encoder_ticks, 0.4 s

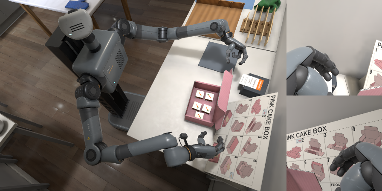R joints 34 67 -28 99 83 -34 56, 697 -236 995, 20 80 -56, 98 -20 6, 48, tips 17 15 123, 26 79 125, 6 79 124, -13 40 67. L joints 43 36 -4 74 77 -61 32, 753 216 992, 7 -86 -50, -100 -8 -1, 47, tips 17 -15 123, 26 -78 124, 6 -78 124, -13 -40 67. Torso joints 581. Base. Camera 564 -433 1768, -28 37 -89, 93 32 -17
2440,2808,1733,3177,2991,1667,2681,48,17,15,123,26,79,125,6,79,124,-13,40,67,2542,2453,2000,2885,2924,1354,2409,47,17,-15,123,26,-78,124,6,-78,124,-13,-40,67,581,0,0,2048

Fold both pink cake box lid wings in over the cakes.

2497,2735,1721,3066,3042,1644,2642,48,17,14,123,26,78,125,6,79,124,-13,40,67,2542,2453,2000,2885,2924,1354,2408,47,17,-15,123,26,-78,124,6,-78,124,-13,-40,67,581,0,0,2048
